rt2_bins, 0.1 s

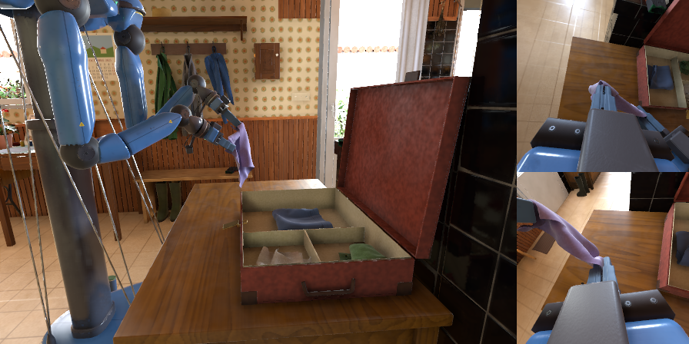R 458 72 215, 72 41 -57, 45 -89 -7, 6. L 483 186 299, 70 -9 -71, -7 -100 5, 2. Base. Camera 505 -1019 388, 5 97 -24, 100 -6 -2

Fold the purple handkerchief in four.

0 126 128 129 130 133 120 254 126 130 124 125 129 129 239 128 128 128
